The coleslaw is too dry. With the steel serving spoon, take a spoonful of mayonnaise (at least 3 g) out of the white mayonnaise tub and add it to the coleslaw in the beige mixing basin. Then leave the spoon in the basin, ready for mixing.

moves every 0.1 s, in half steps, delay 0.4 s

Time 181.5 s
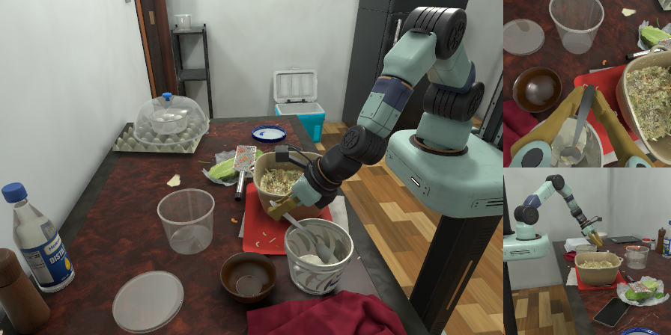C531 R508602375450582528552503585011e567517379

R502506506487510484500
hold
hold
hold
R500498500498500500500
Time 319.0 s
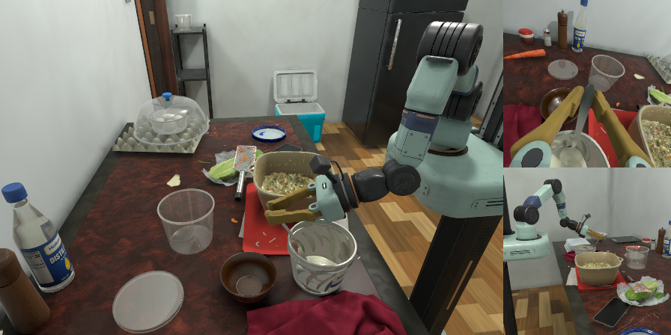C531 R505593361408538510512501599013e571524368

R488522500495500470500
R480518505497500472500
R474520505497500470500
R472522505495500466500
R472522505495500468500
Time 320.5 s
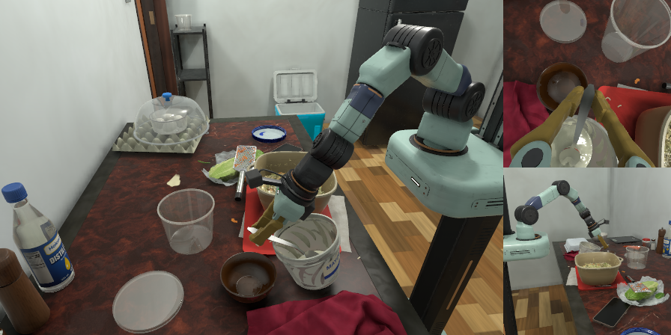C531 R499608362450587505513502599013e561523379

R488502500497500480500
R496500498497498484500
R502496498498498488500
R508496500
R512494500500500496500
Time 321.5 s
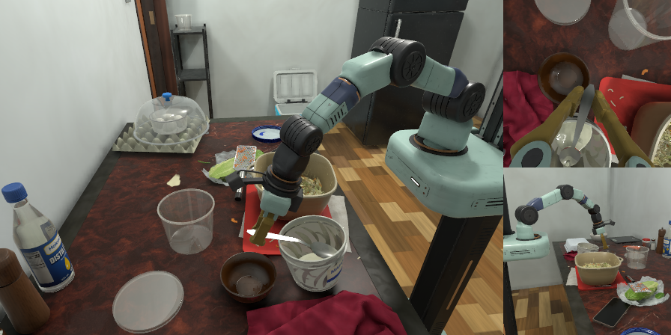C531 R500608362471596502513502599013e557528382

R507494520498520492500
R509494520498522492500
R511494518500520492500
R506496512500512496500
hold
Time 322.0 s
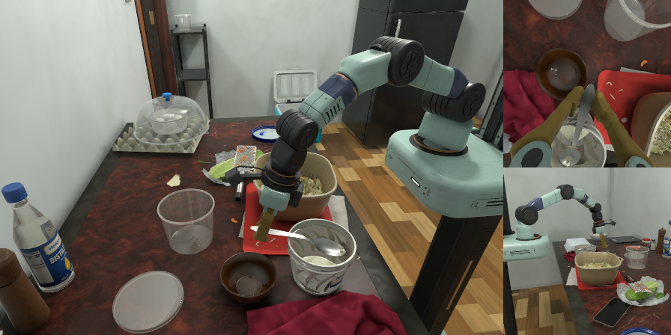C531 R501607364477597503521502598013e556528383

hold
hold
hold
hold
R500498500
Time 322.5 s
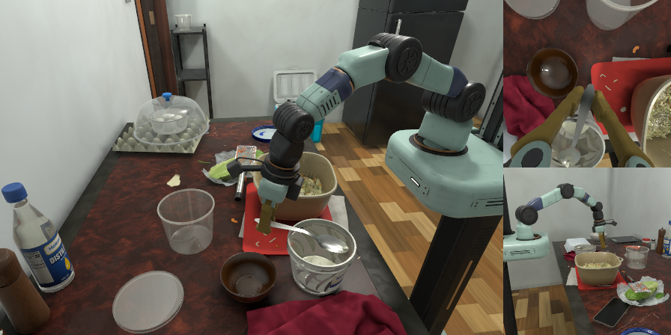C531 R503606368482598504534502594013e556527384

hold
hold
hold
hold
R496496494502494508500
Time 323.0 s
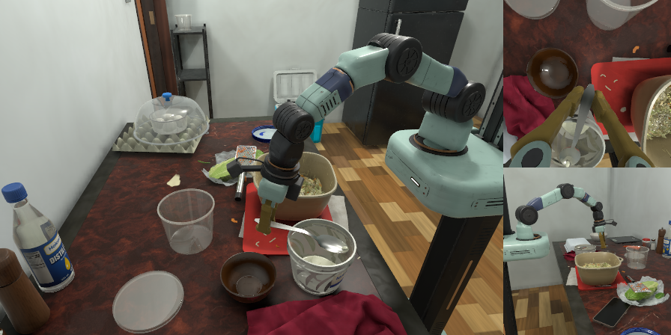C531 R503606367482598504534502594013e556527384

R492490488503486518500
R491486486503482522500
R493486486503484522500
R493486486505484522500
R495488484505482522500
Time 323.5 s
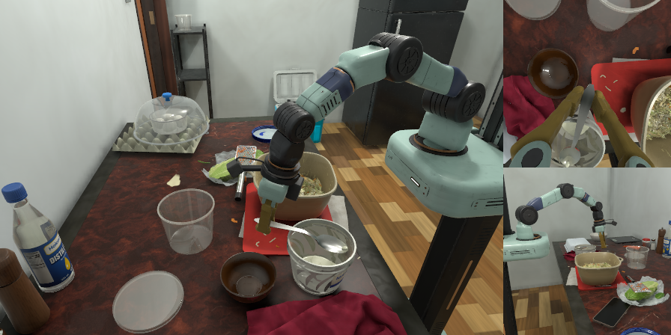C531 R503606367480598505533502595013e557527384

R493488480509482522500
R491486478513482524500
R489486476515482523500
R491488476517482523500
R495490476517482523500
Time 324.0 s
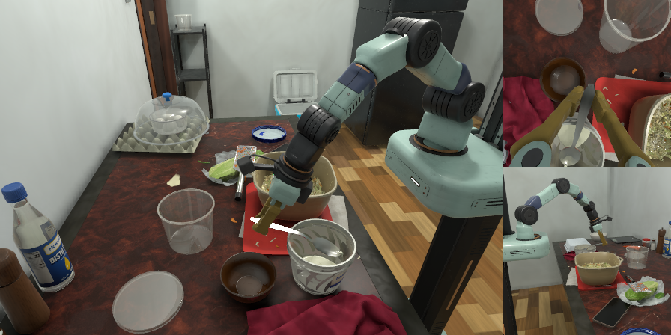C531 R501602363459591504516503599013e562521382

R497490476515482523500
R503486484511486526500
R508480492507490530500
R512476496505492530500
R516478495505494530500
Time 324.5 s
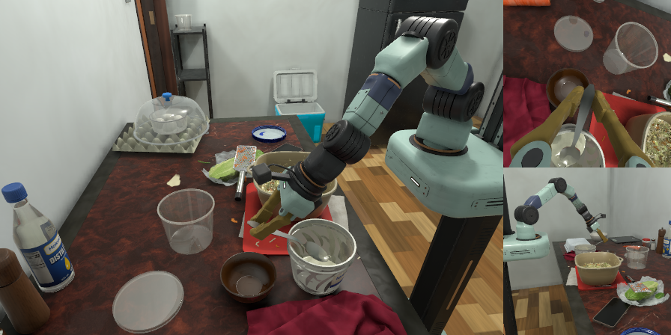C531 R499599357440580508500491600013e566520377

R516482495505494532500
R518484495505494532500
R520486495505494532500
R522488495505494532500
R522490497505492530500
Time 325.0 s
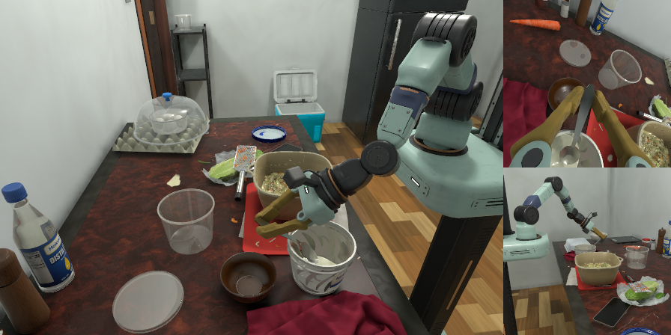C531 R501594354421561507494482598013e570519373

R522494497505492528500
R512508500503496518500
R500524504502500506500
R494526508504504492500
R494520510505508482500
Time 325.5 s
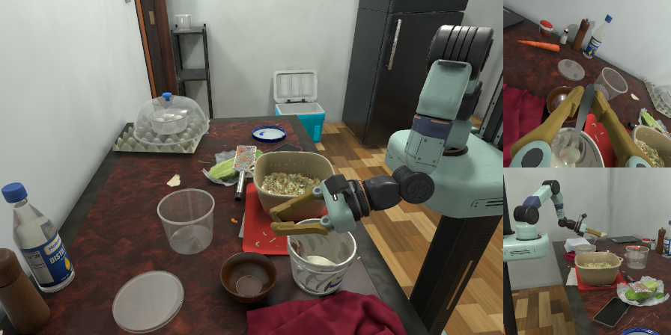C531 R507591353406535503494475597013e574523367

R498518512505508478500
R502516512505508478500
R502518510503508478500
R504518506501510478500
R506516504499510480500
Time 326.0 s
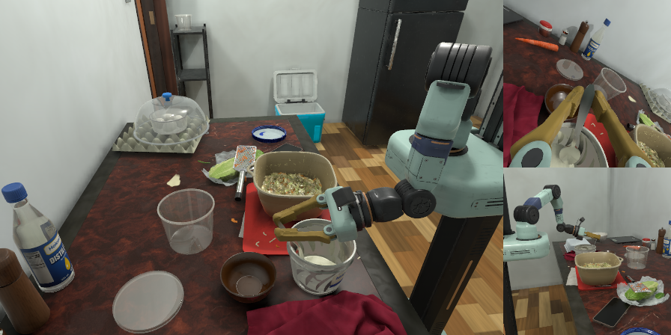C531 R507595354406533506495471596013e573527364

R510514500497510482500
R512514496495510484500
R512508490494508488500
R503484486496502498500
R496460488500494510500
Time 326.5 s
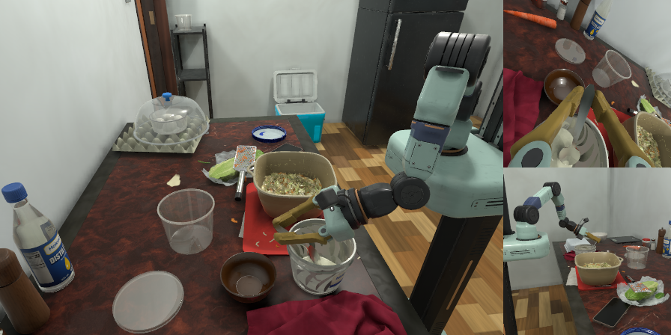C531 R509600356416552514498470596013e573524366

R492462488503490520500
R493476486503486524500
R497484484505484526500
R499490486505486524500
R500502490503488520500
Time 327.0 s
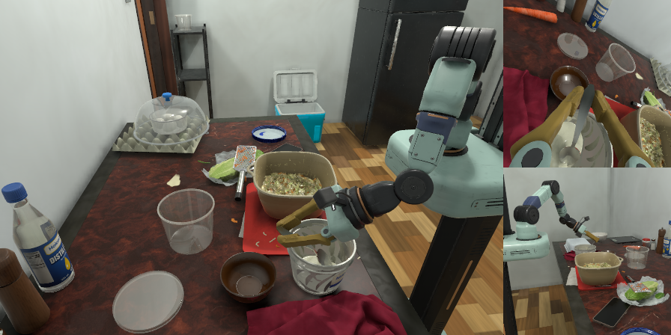C531 R510597353418555515499473596013e574522367

R498512496501492514500
R496516506500500500500
R497514514500506488500
R497512516499510482500
R499514514499512482500
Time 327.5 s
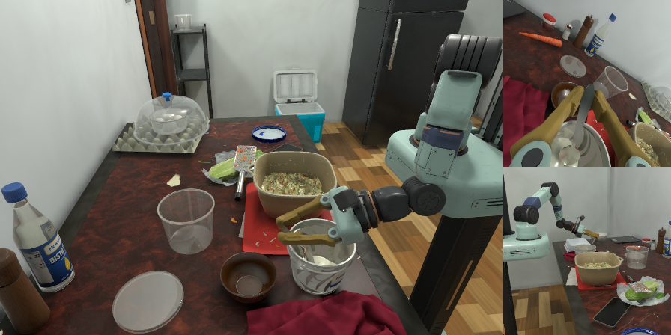C531 R509594350407536506494469595013e575526364

R500514512497512482500
R504514508495512482500
R508512500493512482500
R508508496491512486500
R504492502488512496500
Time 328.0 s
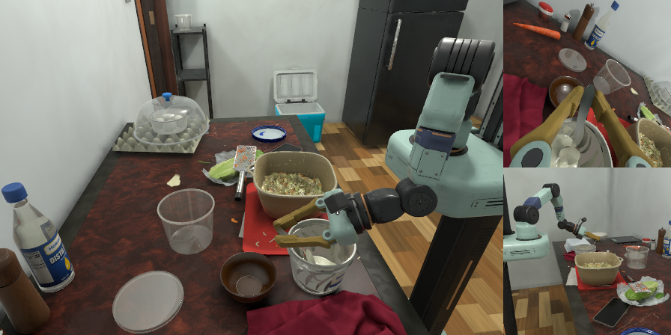C531 R508598352411544510496470595013e573526365

R498476512486510507500
R497468520486508511500
R497468522484508511500
R501476524480510513500
R503486526479512515500
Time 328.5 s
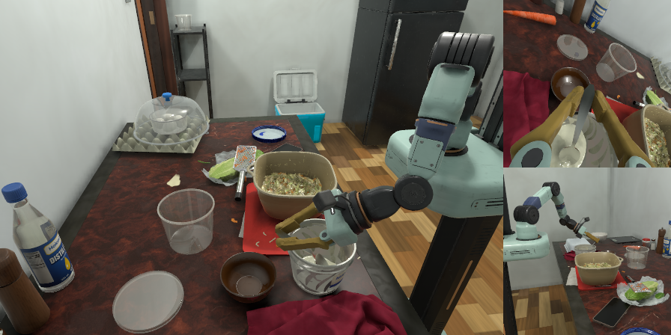C531 R509600353418555516503477597013e574524366

R501494518486508511500
R500498508496504504500
hold
hold
hold
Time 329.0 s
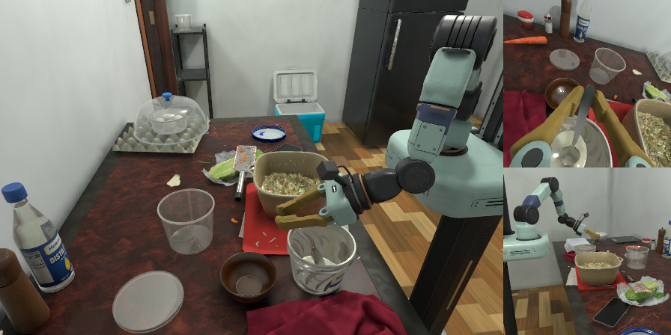C531 R509593359414548514513494599013e575519369

R502496512490506506500
R505494526479512515500
R507494534475514517500
R507498534477514517500
R509502532477514517500
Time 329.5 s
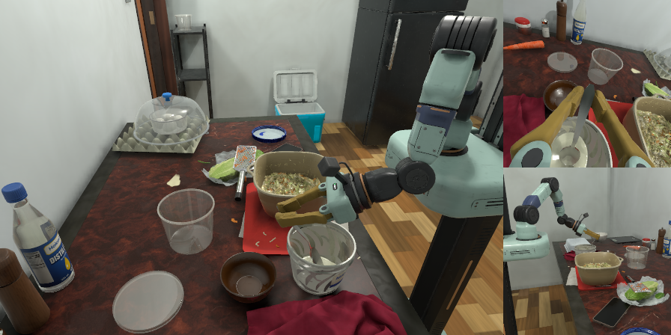C531 R510593360413547515516497599013e575519369

R509506530477514517500
R509516526477514517500
R509524522479512515500
R500522508484500503500
R494518494490488490500
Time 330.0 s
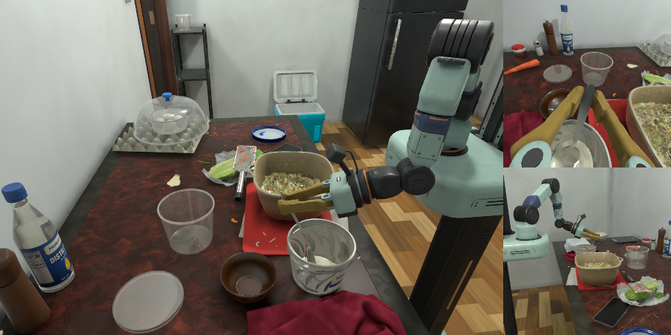C531 R511592368409537516525520595013e574521368

R492514488493482484500
R493512486495480484500
R497512486497480484500
R500512488499480484500
R504512494501480484500
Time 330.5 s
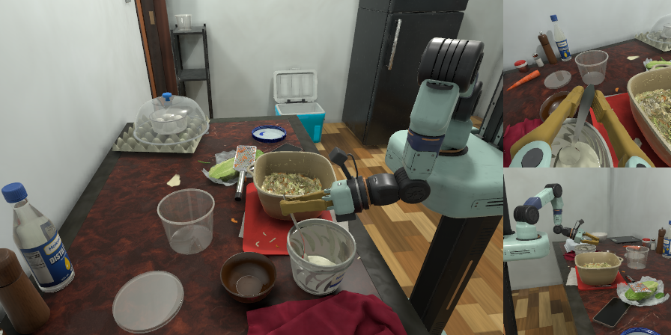C531 R512597371407534514526537589013e570526367

R504506498503482486500
R500482504504494498500
R496460508504508510500
R496462508507518520500
R498474506509522524500
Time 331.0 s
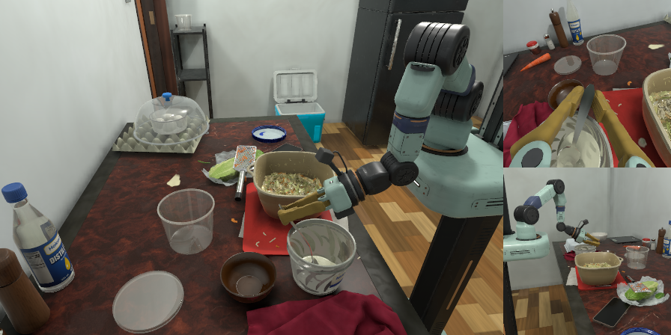C531 R512600368412547496515536592013e567521374

R500484504509524526500
R500488504509524526500
R500500502507520520500
R500512500502512512500
R498518496496500500500
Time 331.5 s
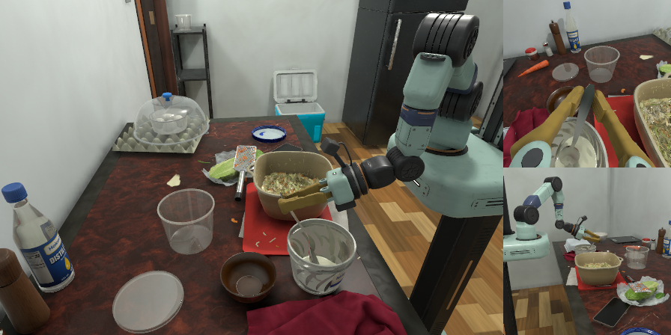C531 R511593369408539505519532593013e571520372

R494518492488490488500
R494518490485486483500
R496516488489484480500
R498516488491484480500
R500518492491484480500
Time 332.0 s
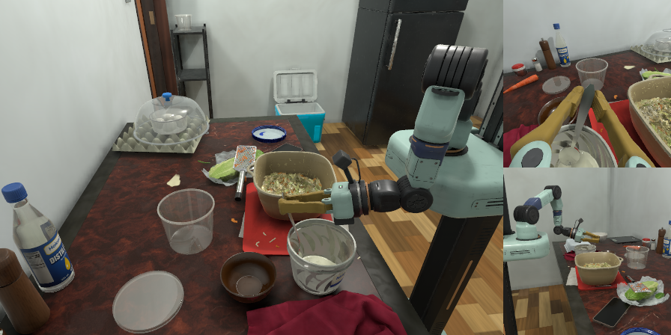C531 R511594369405526519527532591013e572528364

R504516494493484482500
R510514496495484484500
R512512500499484486500
R508506502503484486500
R494482500512490490500
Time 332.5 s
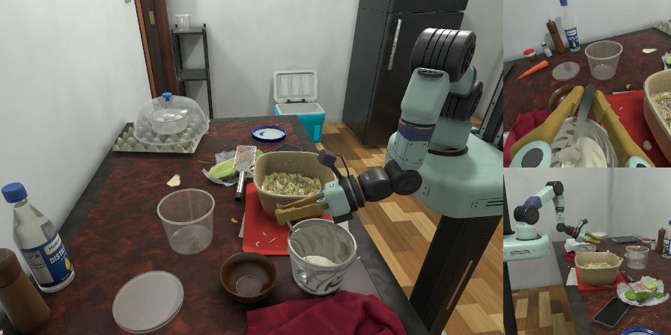C531 R510599366410543503520537591013e569523371

R478460499520498495500
R472466493526500495500
R469484487532500495500
R469494483534500495500
R471498483532500495500
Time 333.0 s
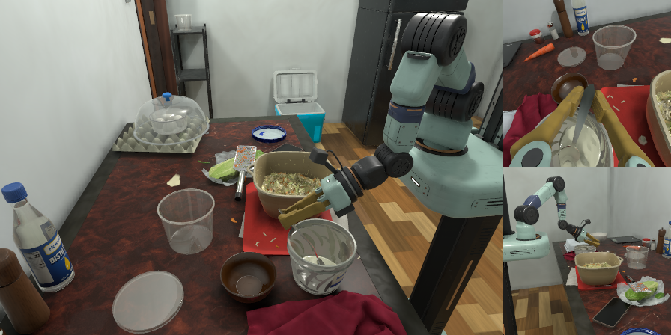C531 R511600366416554492513533594013e568518377

R484500491520498495500
R496500498
hold
hold
hold
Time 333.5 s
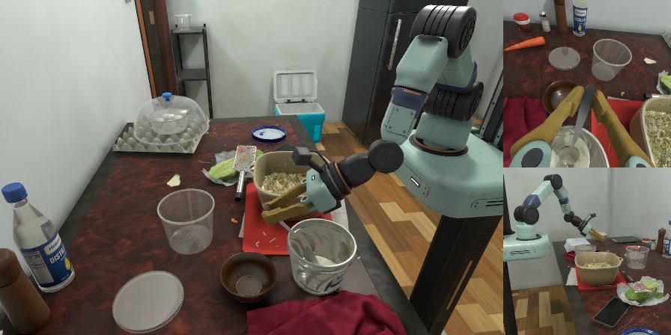C531 R503595362420559509514503599013e570517375

R500500500
hold
hold
hold
hold
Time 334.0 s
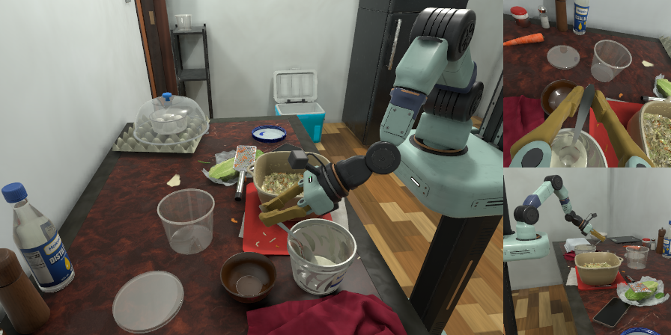C531 R503595362420559509513502599013e570517375

hold
hold
hold
hold
hold
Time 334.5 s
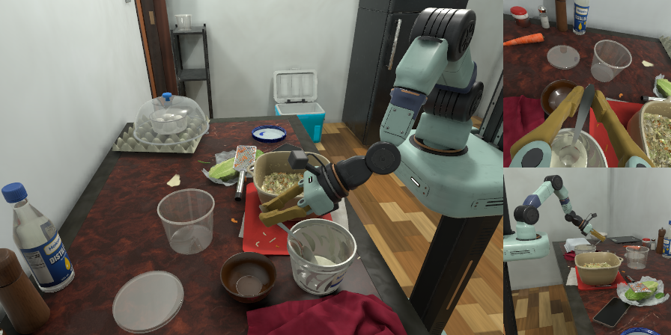C531 R503595362420559509513502599013e570517375

hold
hold
hold
hold
hold
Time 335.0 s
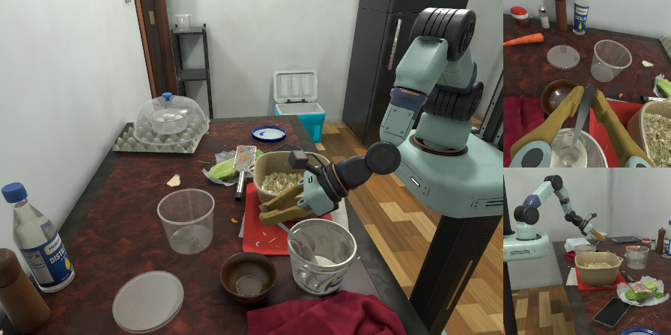C531 R503595362420559509513502599013e570517375

hold
hold
hold
hold
hold
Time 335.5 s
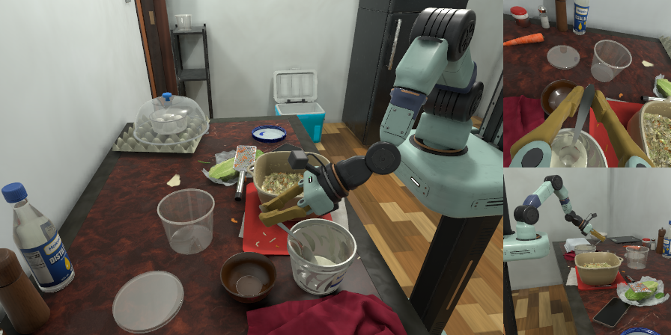C531 R503595362420559509513502599013e570517375

hold
hold
hold
hold
hold
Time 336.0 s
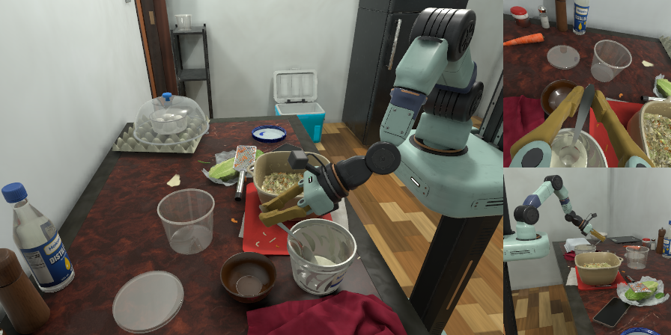C531 R503595362420559509513502599013e570517375

hold
hold
hold
hold
hold
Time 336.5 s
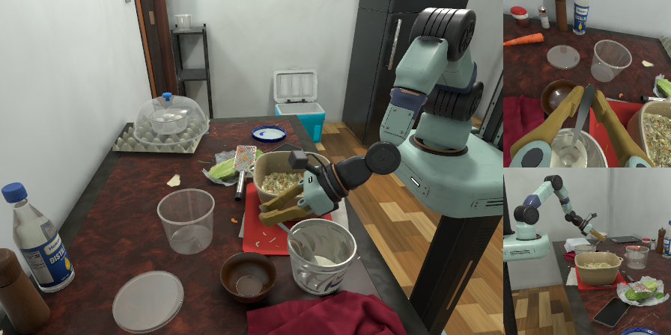C531 R503595362420559509513502599013e570517375

hold
hold
hold
hold
hold
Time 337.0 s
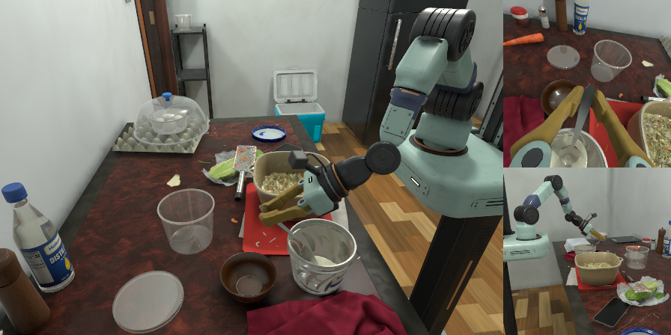C531 R503595362420559509513502599013e570517375

hold
hold
hold
hold
hold
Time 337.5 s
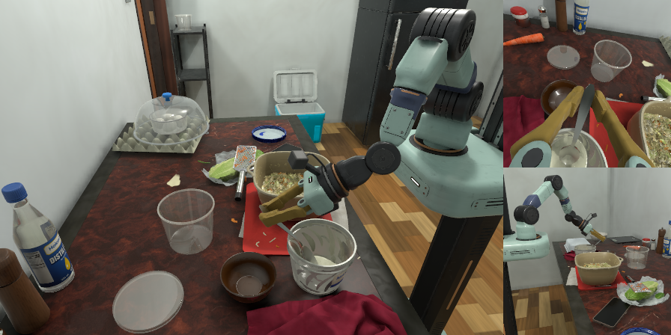C531 R503595362420559509513502599013e570517375

hold
R504494502502502512500
R508488504505504522500
R510486502505504526500
R512490502505502524500
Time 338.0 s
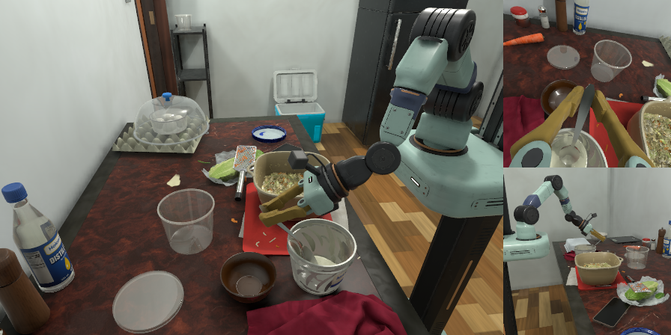C531 R503595362420559509513502599013e570517375

R514498499505502524500
R514506497503500518500
R506516500500500498500
R496522502497500476500
R492526502495500468500
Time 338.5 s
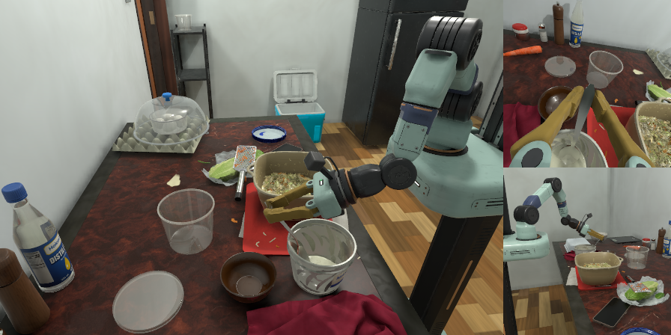C531 R505593363411544513515501599013e571520371

R494526502493500468500
R490522502493500470500
R480518505493500472500
R474520507495500470500
R472522509495500468500
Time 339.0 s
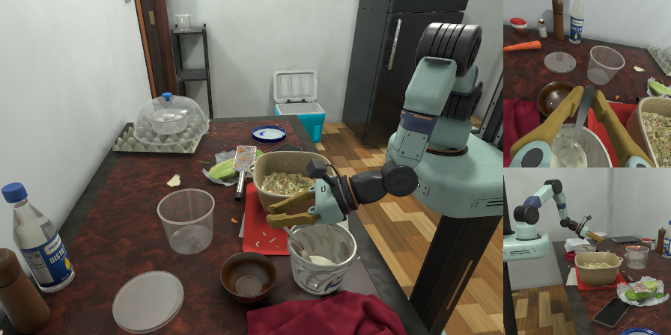C531 R505597363414550513516501599013e570521371

R472522507493500468500
R476520503493500470500
R490516500495500478500
R506512498495498484500
R514510497497498486500
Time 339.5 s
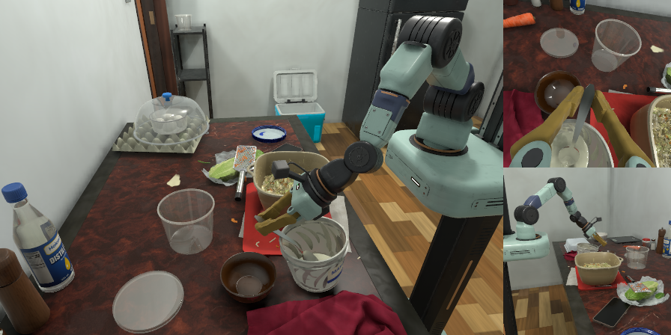C531 R500603364432572510517502599014e565520377

R516508497497500486500
R516510497498500488500
R512508500498500490500
R502506502499500486500
R492502502497500482500
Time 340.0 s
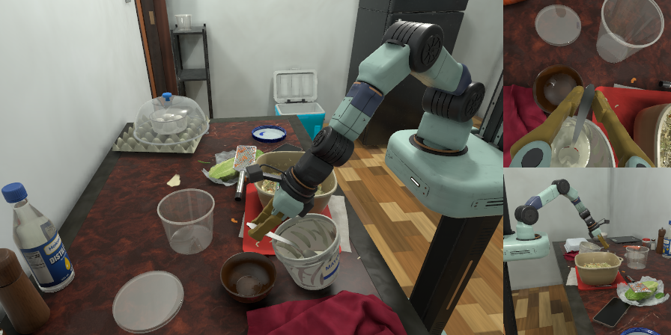C531 R499607364448585506517504598013e561522380

R488502502495500480500
R490502502495500480500
R496500500497500484500
R502496498498500490500
R508494498498500494500
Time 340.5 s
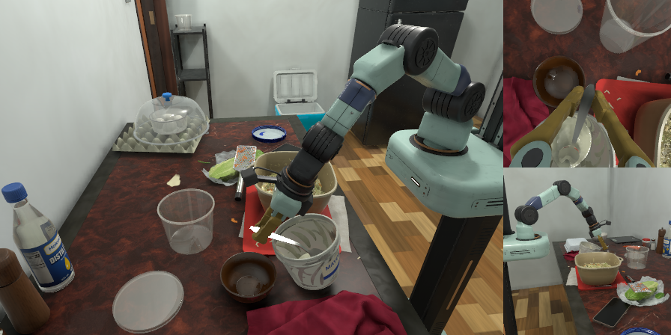C531 R500609364458591504518504598013e560524381

R512494498498500496500
R512496500500500496500
R510498500500500496500
R506498506498506492500
R502496512498512490500
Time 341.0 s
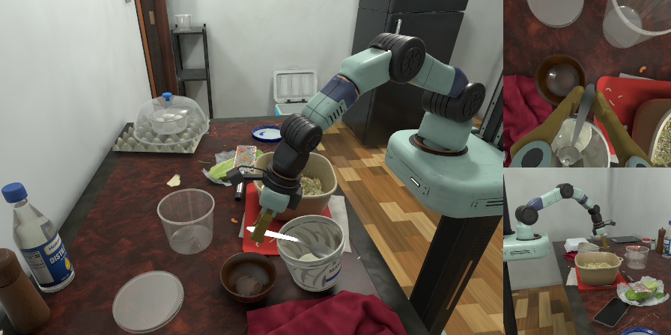C531 R499608364470595501518505598013e557527383

R505492518498518488500
R511488518498520488500
R508492512498512492500
R504498504500504496500
R502500500
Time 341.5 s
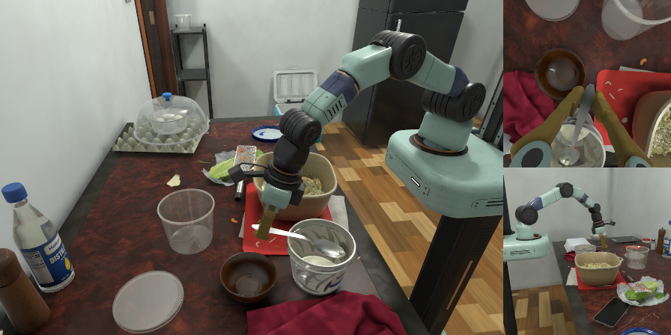C531 R502607365475597501523505597013e557526384

hold
hold
hold
hold
hold
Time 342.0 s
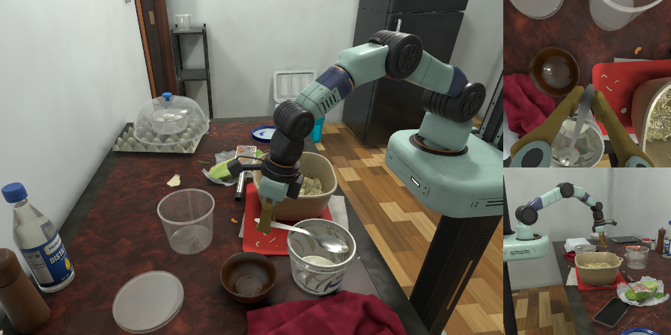C531 R503606367481598502532505595013e557526385

hold
hold
hold
hold
hold
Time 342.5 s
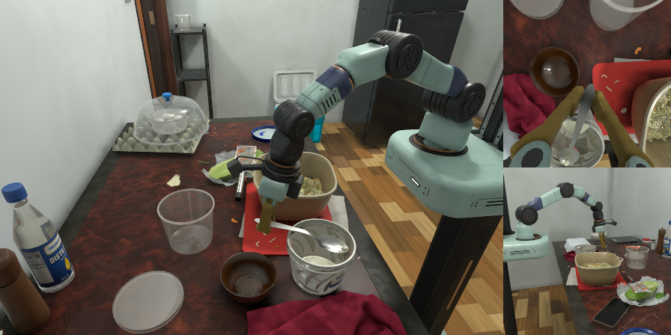C531 R503606367481598502532505595013e557526385

hold
hold
hold
hold
hold
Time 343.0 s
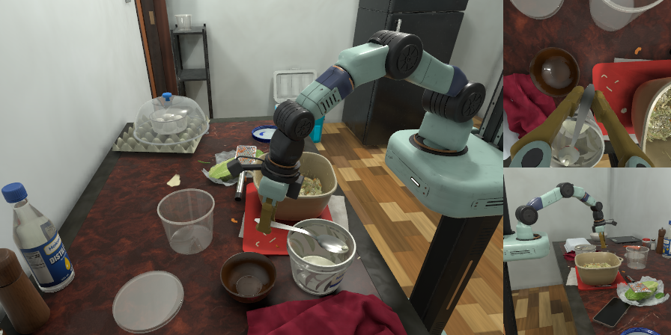C531 R503606367481598502532505595013e557526385

hold
hold
hold
hold
hold
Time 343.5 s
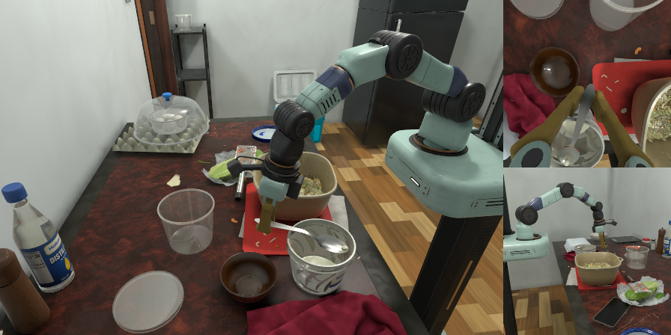C531 R503606367481598502532505595013e557526385

hold
hold
hold
hold
hold
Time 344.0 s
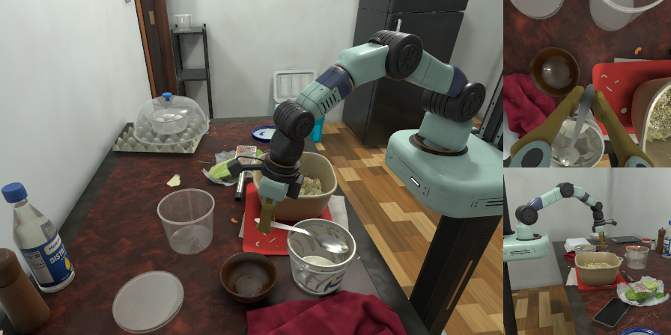C531 R503606367481598502532505595013e557526385

hold
hold
hold
hold
hold
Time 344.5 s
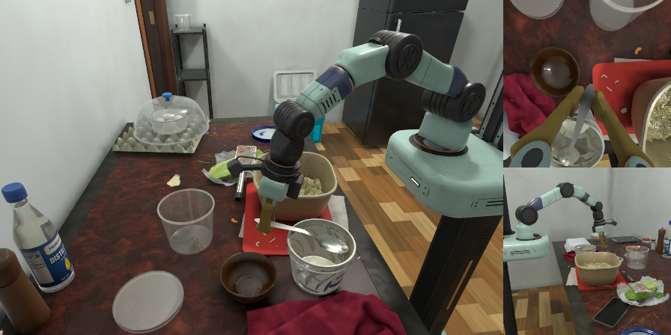C531 R503606367481598502532505595013e557526385

hold
hold
hold
hold
hold
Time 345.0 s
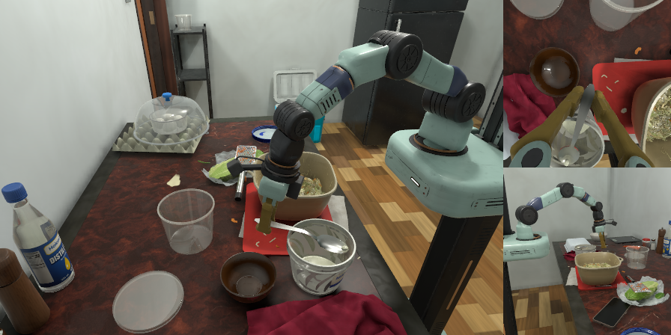C531 R503606367481598502532505595013e557526385

hold
hold
hold
hold
hold
